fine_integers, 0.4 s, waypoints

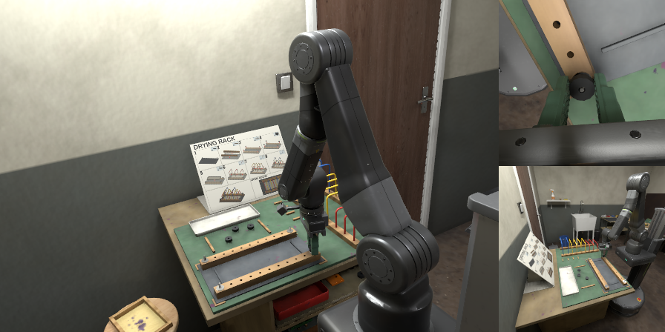R 385 -12 54, -1 0 -100, 95 -30 -1, 24. Base. Camera -362 469 690, 86 -35 -37, -41 -91 -10
38481,-1195,5435,-25277,-18591,56,2436,0,0,0

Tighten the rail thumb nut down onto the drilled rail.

38602,-1298,5395,-30804,-6253,-64,3936,4,-6,1
